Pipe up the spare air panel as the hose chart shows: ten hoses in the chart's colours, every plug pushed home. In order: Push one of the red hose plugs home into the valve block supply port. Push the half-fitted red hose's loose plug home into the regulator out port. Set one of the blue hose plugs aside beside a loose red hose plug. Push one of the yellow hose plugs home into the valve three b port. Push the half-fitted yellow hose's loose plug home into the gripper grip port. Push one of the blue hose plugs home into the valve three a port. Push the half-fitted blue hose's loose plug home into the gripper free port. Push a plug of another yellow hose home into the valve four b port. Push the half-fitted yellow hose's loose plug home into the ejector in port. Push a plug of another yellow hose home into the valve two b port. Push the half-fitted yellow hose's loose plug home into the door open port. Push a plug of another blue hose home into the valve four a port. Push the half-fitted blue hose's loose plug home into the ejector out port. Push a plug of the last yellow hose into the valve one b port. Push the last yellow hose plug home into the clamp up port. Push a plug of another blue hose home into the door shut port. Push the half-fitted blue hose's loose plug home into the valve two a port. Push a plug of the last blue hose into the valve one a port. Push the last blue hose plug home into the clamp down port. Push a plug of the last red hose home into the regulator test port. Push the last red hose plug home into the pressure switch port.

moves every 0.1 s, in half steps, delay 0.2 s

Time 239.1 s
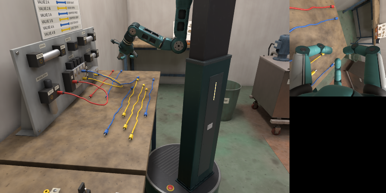C524 R473573583502567574583457536032t500476636i521512636m479512637e548547535

R536500532492532508500
R532500526493530506500
R528500520494524504500
R522500516497518503500
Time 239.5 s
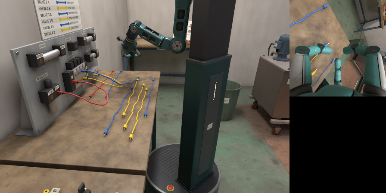C524 R481573590516573567592464517032t500476636i521512636m479512637e547547535

R513500510498512504500
R508500506499508502500
hold
hold
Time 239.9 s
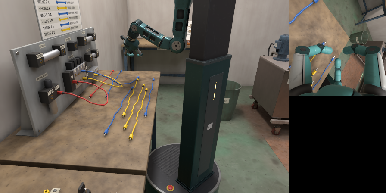C524 R486573593522575562594467506032t500476636i521512636m479512637e547547536

hold
R498502499
R500512500e500512500
R500524500e500526500
R500538500e500538500
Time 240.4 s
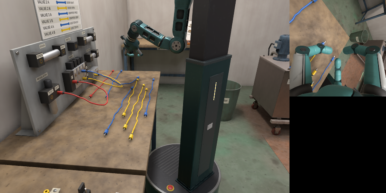C524 R486573593523575562594467505032t500476636i521512636m479512637e547547536

R499546502e503542499
R500554500e503542499
R500548500e503542499
R500540500e500542500
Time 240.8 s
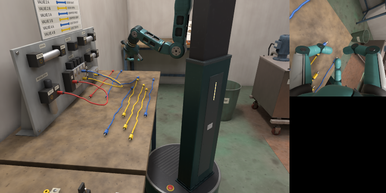C524 R486583593523575562594467505032t500476636i521512636m479512637e547554536

R500538500e500542500
R500542500e500542500
R500542500e500542500
R500542500e500542500
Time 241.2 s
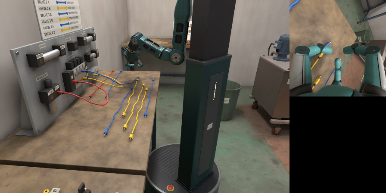C524 R486592593523575562594467505032t500476636i521512636m479512637e547563535

R500540500e500542500
R500540500e500542500
R500540500e500542500
R500536500e497542501
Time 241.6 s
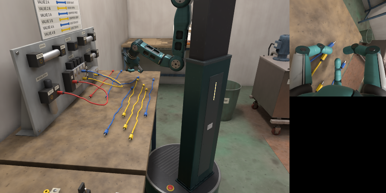C524 R486602593523575562594467505032t500476636i521512636m479512637e547573535

R500524500e495538502
hold
R500502500
hold
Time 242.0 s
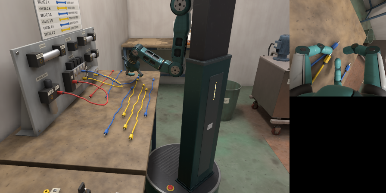C524 R486608593523575562594467505032t500476636i521512636m479512637e547581536

hold
hold
R500508506
R501514513
R503524519500502500500
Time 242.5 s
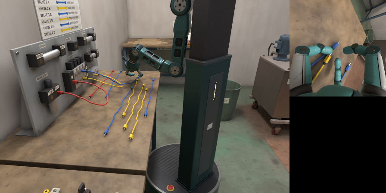C524 R486608593523575562594467505032t500476636i521512636m479512637e547582536

R503530519
R503530514
R502524510
R502518505
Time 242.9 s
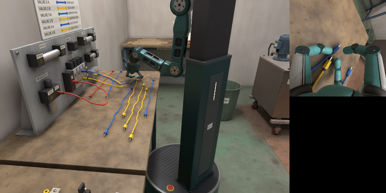C524 R486613597524575562594467504032t500476636i521512636m479512637e547582536

R501512503
hold
hold
Ri497498502
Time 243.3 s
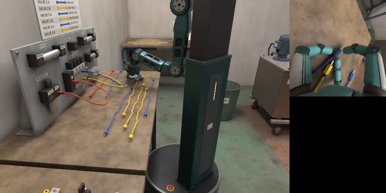C524 R486616598523575562594467504032t500476636i521512636m479512636e548582536

hold
hold
Ri497498501
Ri497498501
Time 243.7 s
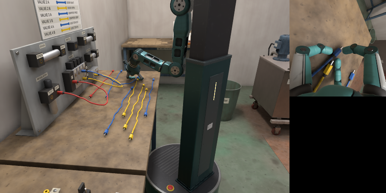C524 R486616598523575562594467505030t500476636i519511638m479512636e547582536

Ri497498501
hold
hold
hold
Rt500503504i497498501m503498501
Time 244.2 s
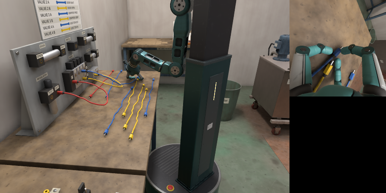C524 R486616598523575562594467505027t500476636i515509639m479512636e547582536

hold
Ri497498501
R502510501501502498500i497498501m501500501
R504510502t500500501i497498501m500500502
Rt500499501i497498501m500501502
Ri497498501m500501502
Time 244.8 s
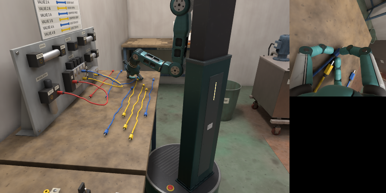C524 R486616598523575562595468504020t500479639i512507641m482510637e547582536

Rt500500501
Rt500501502i496498501m501499501
hold
Rt500502502
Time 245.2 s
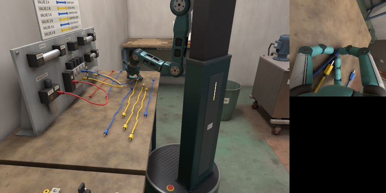C524 R486616598523575562594467504019t500479640i510506642m482510638e547582536

Rm502499501
Rt500509495i493496495m505497498
Rt500512494m507496497
Rt500511495m503498497
Rt500503497i493496495m504498497
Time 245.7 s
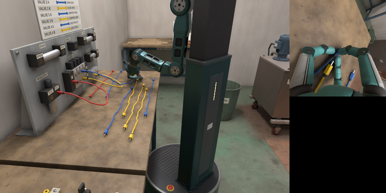C524 R486616598523574563594467504012t500485640i509505641m484509639e547582536

Rt500505495i490494493m507496495
Rt500507493i487493490m510494493
R503508499t500509493i486492490m511494492
R503500499i487493491
R503490499i490494494
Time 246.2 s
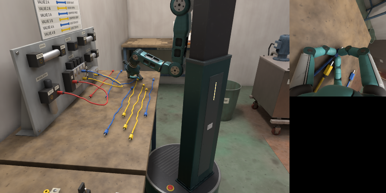C524 R486616598524575562594467504010t500487639i508504638m485509638e547582536

R500478500t500509492i492496496
R498470499t500508494i497499501m509494494
R500472500t500508493
R500478500m509494493
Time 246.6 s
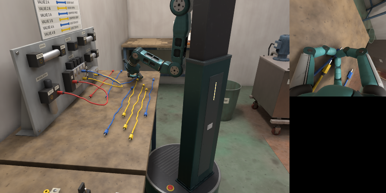C524 R486613598524575562594467504007t500486639i504502635m484509639e547582536

R500486500m510493493
Rm509493493
Rm509493493
Rm509493493
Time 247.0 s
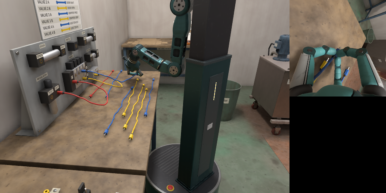C524 R487609598524575562594467504008t500486639i504502637m485509639e546582536

Rm509492493
Rm509492492
Rm508492493
Rm508492492
Rm508492493
R493500506500498500500m508492493
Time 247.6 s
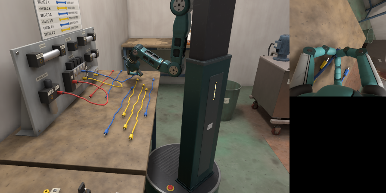C524 R486609598524575562594467504007t500486639i504502637m485509638e546582536

R485500511500494500500m508492493
R473502519500490500500m508492493
R464506524500488500500m508492493
R461512527500488500500m508492493
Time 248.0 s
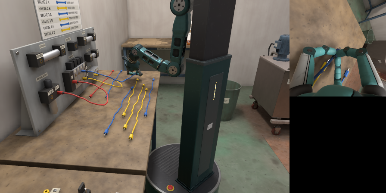C524 R485609599523575562594467506008t500486639i504502637m485509638e544582537

R462514528502488501500m508492493
R470518520502490501500t500509492m509491492
R479522513500492500500m508492493
R488520508m508492493
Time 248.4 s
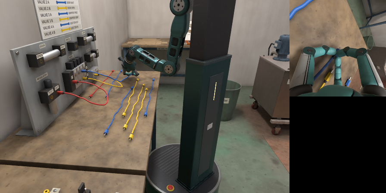C524 R476611605517574564593467514008t500486639i504502637m485509638e539581540

R497516503m508492493
R500508500m508492493
Ri497498499m509491492
Rt500510492m510490491
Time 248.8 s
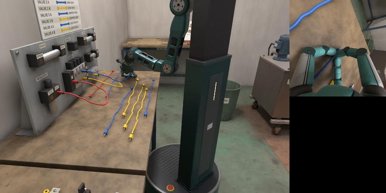C524 R473615607515574565593467517008t500486639i504502637m484509638e537581541

Rt500510491m511490490
Rm511489490
Rt500507494i498499500m507493494
Rt500502499i499500500m502498499
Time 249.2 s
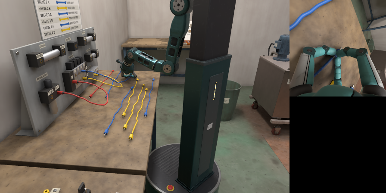C524 R473615607515574565593467517008t500486639i504502636m484509638e538581541

Rt500499500i501500500m499500500
Rt500498500i502501500m498501500
Rt500497500m498501500
Rt500496499i505503500m497502499
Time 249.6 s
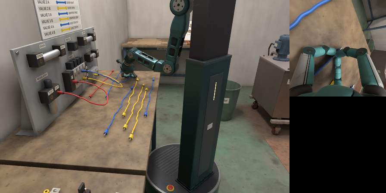C524 R474615607515574565593467517008t500486639i504502636m484509639e538581541

Rt500493499i513507501m493504499
Rt500492498i515509500m492505498
Ri512507501m495503499
Rm499501499
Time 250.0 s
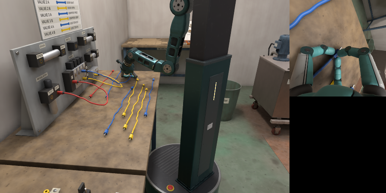C524 R474616607515574565593467517018t500481638i509505636m481511638e538581541

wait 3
Rm501499500
Rm502499500
Rm502499500
hold
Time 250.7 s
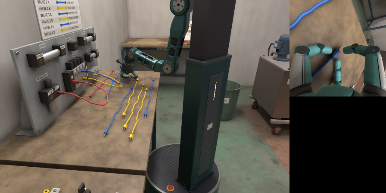C524 R474616607515574565593467517034t500475637i521512637m477513636e538581541

Rt500501500
hold
R500500500500498500500
R502502496500496500500
R500504494499494502500
R500506496
R501508498498498499500t500499500
